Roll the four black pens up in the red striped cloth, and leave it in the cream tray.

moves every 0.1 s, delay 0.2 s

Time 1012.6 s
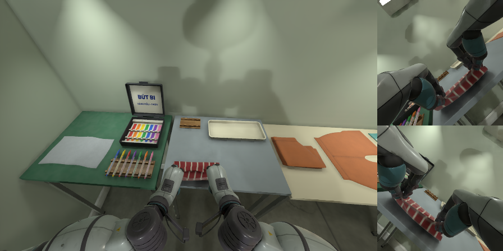C545 R523644318503588548489453587000t521548654i529562655m506559654e631628226 L486645318503586551477551417000t521451654i530436655m506440654e366629241

hold
hold
hold
hold
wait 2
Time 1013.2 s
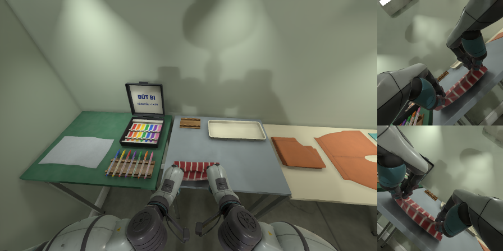C545 R523644318503588548489453587000t521548654i529562655m506559654e631628226 L486645318503586552477551417000t521451654i530436655m506440654e366629240

hold
hold
hold
hold
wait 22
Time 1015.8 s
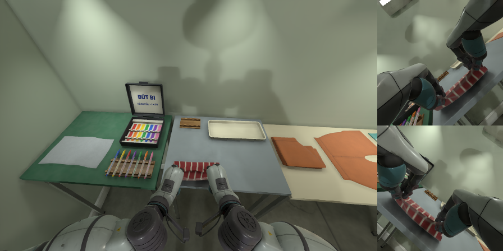C545 R523644318503588548489453587000t521548654i529562655m506559654e631628226 L486645318503586552477551417000t521451654i530436655m506440654e366629240

hold
hold
hold
hold
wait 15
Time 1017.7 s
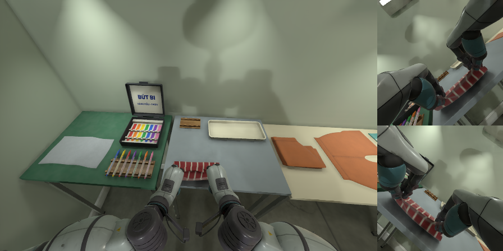C545 R523644318503588548489453587000t521548654i529562655m506559654e631628226 L486645318503586552477551417000t521451654i530436655m506440654e366629240

hold
hold
hold
hold
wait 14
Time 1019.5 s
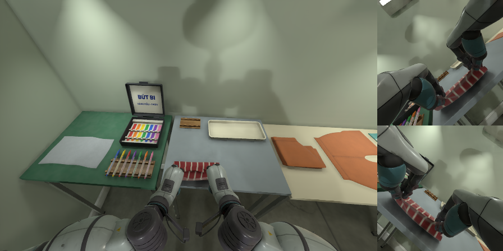C545 R523644318503588548489453587000t521548654i529562655m506559654e631628226 L486645318503586552477551417000t521451654i530436655m506440654e366629240

hold
hold
hold
hold
R500497506498500500500 L500498507498500500500
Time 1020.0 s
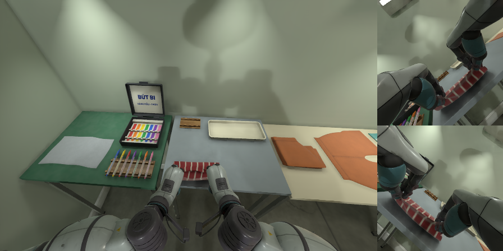C545 R523644318503588548489453587000t521548654i529562655m506559654e631628226 L486645318503586552477551417000t521451654i530436655m506440654e366629240

R500495512497500500500 L501495514496500500500
R501493520495500500500e498497524 L501492523494500500500e504497525
R502494524493500501500 L502491528492500500500
R502493525490500501500 L501492528489500500500
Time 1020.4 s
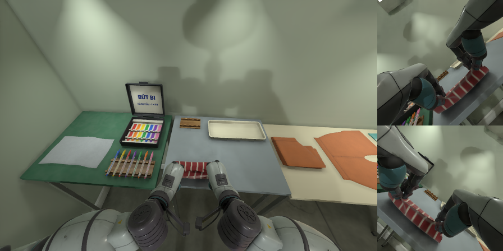C545 R523643322503590544489456589000t521548654i529562655m506559654e630628232 L487644323503588547477547415000t521451654i530436655m506440654e368629246

R502495522488500501500 L501493525488500500500
R501494519487500501500 L501493521487500501500e509494533
R501496516487500501500 L502495519487500501500
R501497515487500501500 L502496518486500501500
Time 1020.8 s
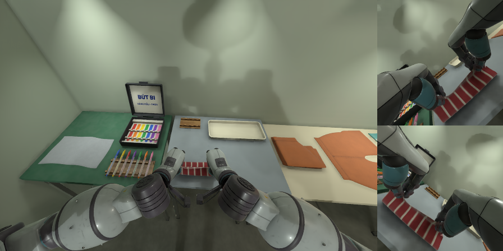C545 R524641331502595530490471595000t521548653i529563655m506559654e628627244 L487641332502595532476532408000t521451654i531436655m506439655e371627259

R501499515487500501500 L501498516486500501500
R501499515487500501500e494494527 L501498515487500501500
R501499515487500501500 L501499515487500501500
R501500514487500501500 L501501515486500501500
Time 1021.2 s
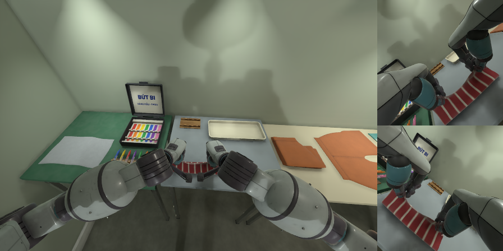C545 R524640336501599512490489599000t521548653i529563655m506559654e625625254 L488640338501599514476514404000t521450654i531436655m506439655e376626270

R501501514487500501500 L501501515486500501500
R502503513487500501500 L501503514487500501500e511494521
R501503513488500501500 L501503514487500501500
R501503512488500501500 L500504512488500501500
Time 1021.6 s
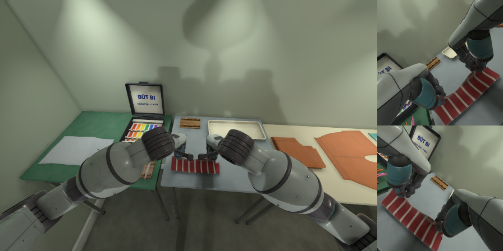C545 R524641341500600493490507599000t521548653i529563655m506559654e621624263 L488641343499600494476494403000t521450654i531436655m506439655e381624279

R501503511489500501500 L500504510489500500500
R500503508492500501500 L500503508491500500500
R500502504495500500500 L501502505494500500500
R500501502497500500500 L501501502
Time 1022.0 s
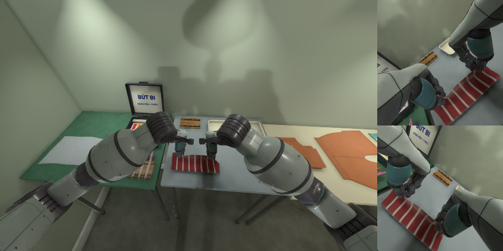C545 R524642345498598478490522597000t521548653i529563655m506559654e617623269 L488643347499598478476479405000t521450654i531436655m506439655e385623284

hold
L500500500
R500500499
hold
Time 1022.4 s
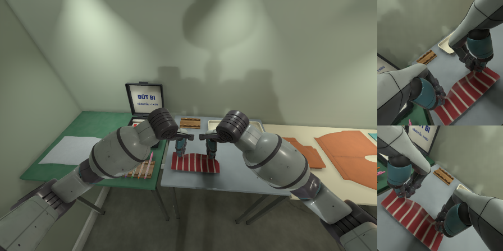C545 R524643345498597475490524596000t521548653i529563655m506559654e617623270 L488643348499597476476477406000t521450654i531436655m506439655e386623285

hold
hold
hold
hold
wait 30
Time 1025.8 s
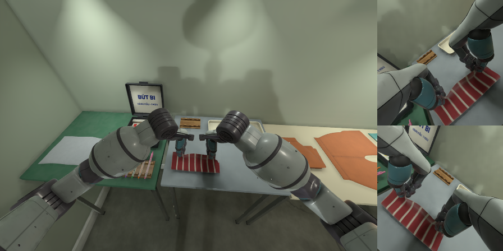C545 R525643345498597475490524596000t521548653i529563655m506559654e617623270 L488643348499597476476477406000t521450654i531436655m506439655e386623285

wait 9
R500501502499500500500 L500501502498500500500
R500503504497500500500 L500502504496500501500
R500505508494500501500 L501504506494500501500
R501506510492500501500 L502506508493500501500
R502507510492500500500 L502507510492500500500
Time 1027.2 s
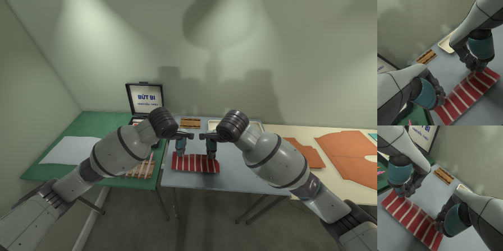C545 R524643346498596473489527596000t521548653i529563655m506559654e615623272 L488643349498596473476473407000t521450654i531436655m506439655e388623287

R502508510491500500500 L501507511491500500500
R501509510491500501500 L501508510491500501500
R500509510491500501500 L501509509491500501500
R501510510491500501500 L501510509491500501500
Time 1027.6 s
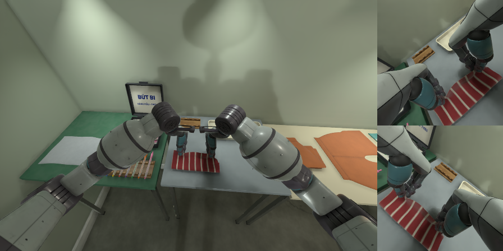C545 R525646349497592461489539591000t521548653i529563655m506559654e612623276 L489646352498592461476462411000t521450654i531436655m506439655e392622291

R500510510491500501500 L501510509491500501500
R501511508492500500500 L501511509491500501500
R501510507493500500500 L500511507492499500500
R501508505494500500500 L500508506495500500500
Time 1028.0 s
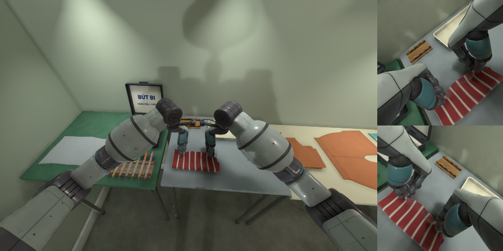C545 R525650353496586449488551586000t521548653i529563655m506559654e607622280 L489650355496586449477450417000t521450654i531436655m506439655e397622295

R500505503496500501500 L500505504497500500500
R500503501
hold
L500500500500500500500
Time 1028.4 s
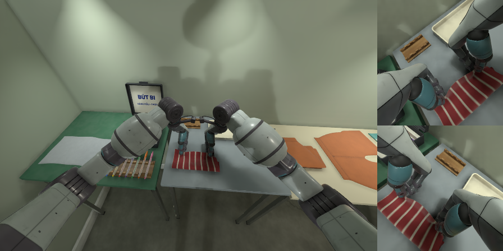C545 R525653354496582442488557581000t521548653i529563655m506559654e605622282 L489653357496582443477444421000t521450654i531436655m506439655e400622296

L500500500
hold
hold
hold
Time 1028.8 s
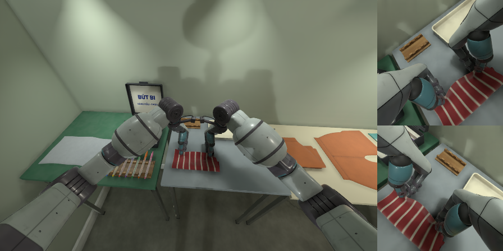C545 R525653354496582443488557582000t521548653i529563655m506559654e605622282 L489653357496582443477444421000t521450654i531436655m506439655e400622296

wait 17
Rt502518494i500487495m500497498 Lt502482493i498515494m500505497
R500500501t501508497i500500499m500505500 L500500501t502493497i499504498m500496499
Rt500494499i500511499m500513500 Lt501507499i500489501m500487500
R500499501t500488500i500515500m500519502 L500499502t501513500i500485500m500484500
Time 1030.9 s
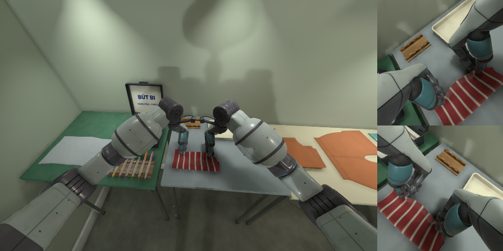C545 R525653355496582443488557582000t522548653i530563655m506559654e605622282 L489653357496582443477444421000t520450653i530435655m506439655e400622296

Rt500485501i500516499m500517501 Lt501515500i500482500m500484500
Rt500491501i500509500m500509501 L501500502t500510501i500492499m500492500
Rt500497500i500502500 Lt500503500
L500500500i500502499
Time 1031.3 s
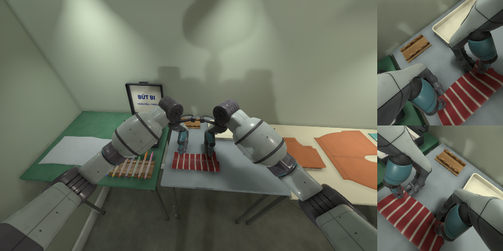C545 R525653355496582443488557582021t521537653i530579655m506578655e605622282 L489653358496582443477444421021t521462653i530420655m506422654e400622297

hold
Li500501500
R500500502 L500500502
R500498509501500499500 L501497509501500500500
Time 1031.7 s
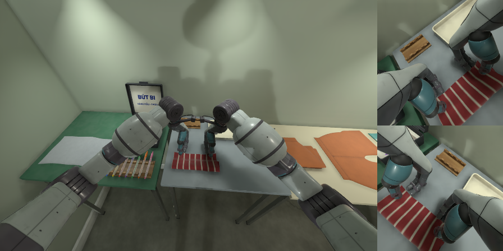C545 R525653355496582443488557582022t522537653i530579655m506579655e605622282 L489653358496582443477444421023t521464653i530420654m506421654e400622297

R501494516502500499500 L502494516502500500500
R501491516503500500500e500492509 L502492516504500500500
R501490512504500500500 L500491512505500500500
R500488506506500500500 L498488507506501499500
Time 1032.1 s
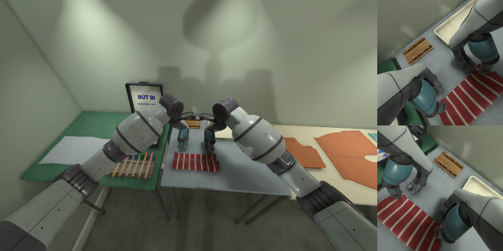C545 R526651360496583444489555583022t522536653i530579655m506579655e604620285 L490651363496583445477446419022t521464653i530421655m506421654e402620299

R499487502507500500500 L497485503506501499500
R499485500508500499500 L497484501507501499500
R500485500507500499500 L497485500507501499500
R500490500 L498491500
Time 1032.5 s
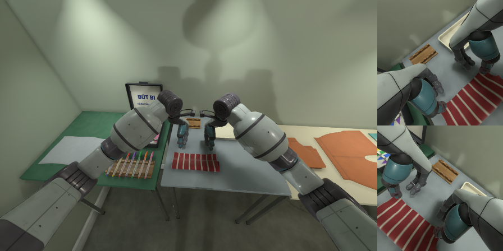C545 R525646362497588452489547588022t522536653i530579655m506579655e606619285 L489645365497588453475454415022t521464653i530421655m506421654e399619299

hold
R500500500500500500500 L501500500500500500500
hold
Rt500498500i500502500m500502500 L500499500t500502500i500498500m500498500
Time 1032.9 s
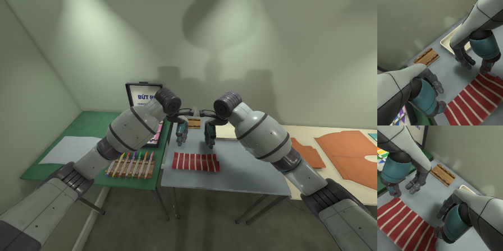C545 R525644362497590456489544589022t522536653i530579655m506579655e607618285 L489643365497590456475457413022t521464653i530421655m506421654e398618299

R499499497502501500500t500495500i500505500m500505500 L496496499501499500500t500506500i500494500m500494500
R497497494504501500500t500492500i500509500m500508500 L491492499502498500500t500509500i500491500m500491500
R494496490506502499500t500490500i500511500m500510500 L484487498504498500500t500511500i500489500m500489500
R490495486508503498500t500489500i500511500m500511500 L478483498506497501500t500511500i500489500m500489500e478491494
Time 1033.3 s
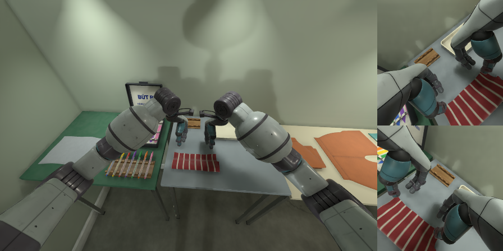C545 R525643361497591458490541591031t521532653i530584655m506584655e608619284 L487642365497590458476458412032t521468653i530416655m506415654e396618298

R489495484509503498500t500488500i500511500m500512500 L474480498507496501500t500511500i500489500m500489500
R489495483510503498500t500488500i500511500m500512500 L473479498507496501500t500512500i500489500m500489500
R488498483509503498500t500488500i500511500m500511500 L473480497506497501500t500512500i500489500m500489500
R487499483509503498500t500491500i500509500m500508500 L472480497506497501500t500512500i500489500m500489500
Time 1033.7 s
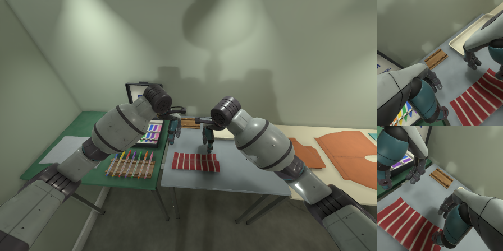C545 R521641356498595470495529595059t521519653i530598655m506598655e609621280 L477634365498594466481467408059t521482653i530402655m506402654e386615295

R487499483510503499500i500505500 L470480496506496501500t500512500i500489500m500489500
R486501483510503499500 L470482496505496501500t500512500i500489500m500489500
R485501483509504498500 L471483496504497501500t500512500i500489500m500488500
R483503483509504498500 L471483496504497500500t500511500i500489500m500488500
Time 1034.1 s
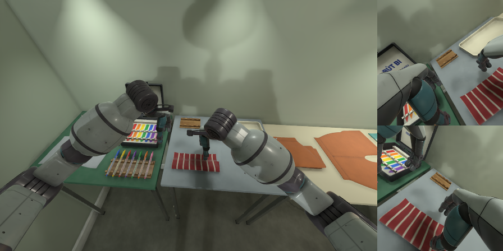C545 R516641349498599485500515599075t521510653i530606655m506606655e609625275 L465626363499597475486475404088t521496653i530388655m506388654e376611289

R484504484510504499500e495508493 L470484496505497500500t501511499m500489500
R485505484510503499500 L469485495505497501500t501510499i500491499m500489500
R488508486508502499500 L471486495504497501500m500493500
R491511488507502499500 L474488495503498500500i500495499
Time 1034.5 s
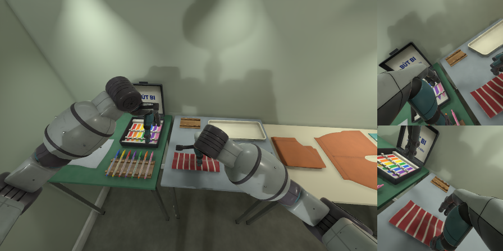C545 R509642343499600499506501600076t521510653i530606655m506606655e607629272 L453619362499598482490482402115t522510653i530375655m506374655e366606282

R495512492505501499500 L480492497503498500500
R497511495503500500500 L486495498
R499507498 L493498499
L498499500
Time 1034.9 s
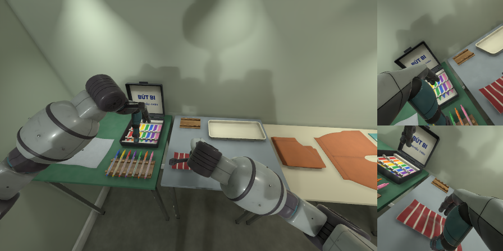C545 R507647340500600506507494600076t521510653i530606655m506606655e606632268 L444615361500599486493486401119t522514652i530371654m506370655e359603277

hold
hold
hold
R500502500
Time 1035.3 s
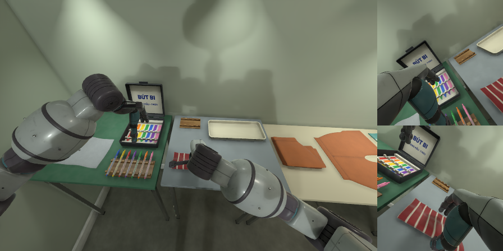C545 R507647339500600506507494600076t521510653i530606655m506606655e606632268 L443615360499599486493486401119t522514652i530371654m506370655e358602276

R501504500
R501506501
R500506501
R500506500
R500506500
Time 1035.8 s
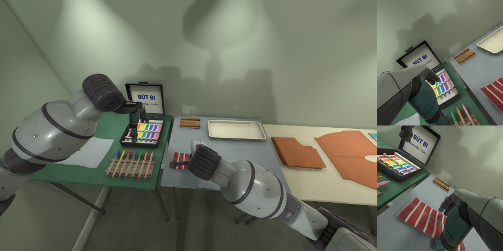C545 R507649340500600506507494600076t521510653i530606655m506606655e606632267 L443615360499599486493486401119t522514652i530371654m506370655e358602276

R500506500
R500506500
R500505499
R500505499
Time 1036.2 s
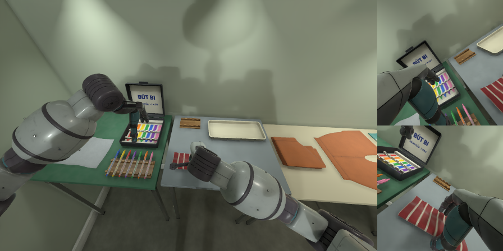C545 R507652340500600506507494600076t521510653i530606655m506606655e607633265 L443615361499599486493486401119t522514652i530371654m506370655e358602276

R500506500
R500506500
R500506500e502499500
R500506500
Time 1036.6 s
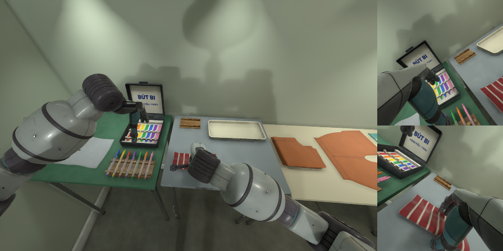C545 R507654340500600506507494600076t521510653i530606655m506606655e607633264 L443615361499599486493486401119t522514652i530371654m506370655e358602276

hold
R500502500
R500500500
hold
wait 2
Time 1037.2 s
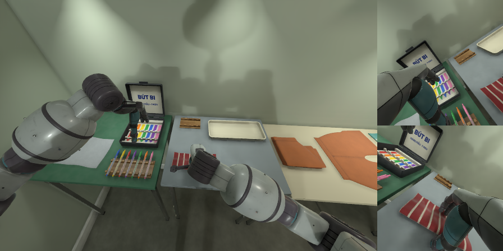C545 R507655339500600506507494600076t521510653i530606655m506606655e607633264 L443615360499599486493486401119t522514652i530371654m506370655e358602276

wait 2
Rt500505500i500498500m500497500
Rt500508500i500494500m500493500
Rt500512500i500491500m500490500
Rt500512500i500489500m500489500
Rt500510500i500489500m500489500
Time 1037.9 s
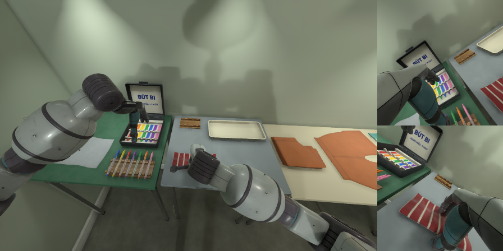C545 R507655339500600506507494600063t521517653i530601655m506600655e607633264 L443615360499599486493486401119t522514652i530371654m506370655e358602276

Rt500509500i500489500m500494500
Rt500502500i500494500m500494500
Rt500502500i500496500m500496500
Rt500502500
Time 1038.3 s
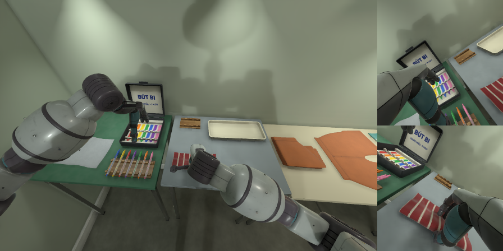C545 R507655339500600506507494600041t521527653i530588655m506590655e607633264 L443615360499599486493486401119t522514652i530371654m506370655e358602276

Ri500496499m500499499
Rt500506499i500494499m500498499
Rt501509499i500492499m500497499
hold
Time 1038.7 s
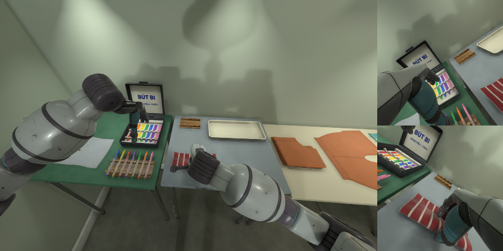C545 R507655339500600506507494600035t521529653i530584654m506586654e607633264 L443615360499599486493486401119t522514652i530371654m506370655e358602276

Rt500504500m500497500
hold
R500501500t499499500m500498500
hold
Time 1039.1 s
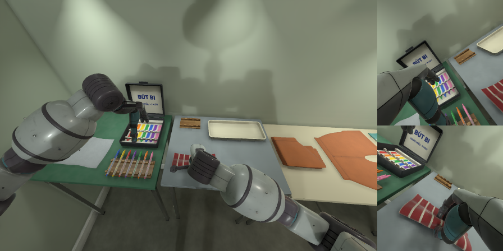C545 R507655339500600506507494600024t522536653i530579654m506583654e607633264 L443615360499599486493486401119t522514652i530371654m506370655e358602276

Rt500498500
hold
Ri500501501
Rt500499501
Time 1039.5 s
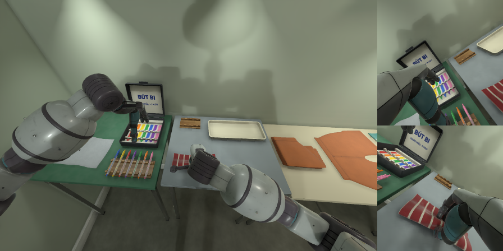C545 R507655339500600506507494600026t522534653i530579654m506582654e607633264 L443615360499599486493486401119t522514652i530371654m506370655e358602276

Rm500500501
hold
Ri500499500m500499501
Ri500498500m500498500
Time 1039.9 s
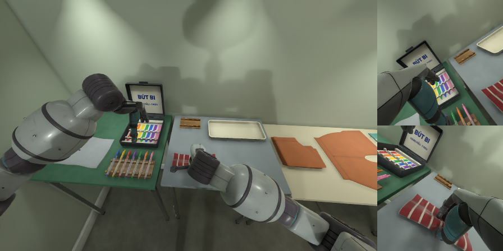C545 R507655339500600506507494600027t522534653i530580655m506582655e607633264 L443615360499599486493486401119t522514652i530371654m506370655e358602276

Rt500504499i500496499m500497499
Rt500509498i500493498m500496498
Rt501512497i500492498m500495499
Rm500496499
Rt501507498
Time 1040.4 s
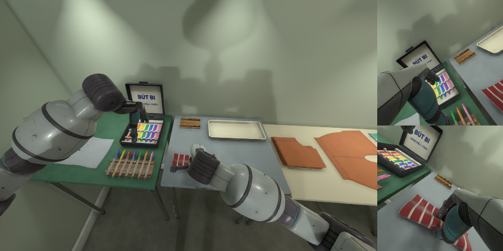C545 R507655339500600506507494600019t522538652i530575654m506579654e607633264 L443615360499599486493486401119t522514652i530371654m506370655e358602276

Rt500505499i500497499
Rt500505499i500496499m500498500
Rt500504499i500497499
Rt500505499i500496499
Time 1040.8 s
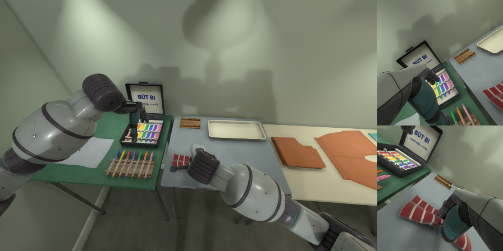C545 R507655340500600507507493600011t522543651i530572653m506577653e607633264 L443615360499599486493486401119t522514652i530371654m506370655e358602276

Rm500497499
hold
Rt501506499i499495499
hold
